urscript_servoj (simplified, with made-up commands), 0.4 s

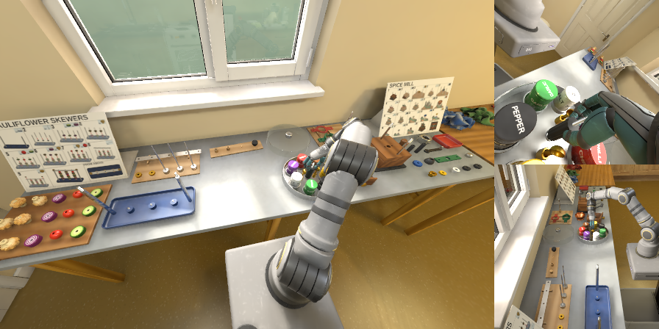R joints 39 40 -6 74 31 93 -136, 411 -229 83, -1 1 -100, 8 100 1, 18, tips 12 24 104, 18 55 105, 4 54 105. Torso joints 445. Base. Camera 16 142 634, 64 -13 -75, -20 -98 0
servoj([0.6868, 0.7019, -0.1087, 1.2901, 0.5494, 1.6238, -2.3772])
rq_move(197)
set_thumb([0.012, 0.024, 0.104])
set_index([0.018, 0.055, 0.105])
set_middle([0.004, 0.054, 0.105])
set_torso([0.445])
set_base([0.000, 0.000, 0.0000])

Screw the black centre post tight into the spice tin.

servoj([0.6660, 0.3443, -0.1979, 1.8484, 0.8859, 0.9903, -1.8501])
rq_move(244)
set_thumb([0.014, 0.040, 0.100])
set_index([0.017, 0.047, 0.103])
set_middle([0.004, 0.050, 0.103])
set_base([0.000, 0.000, 0.0001])
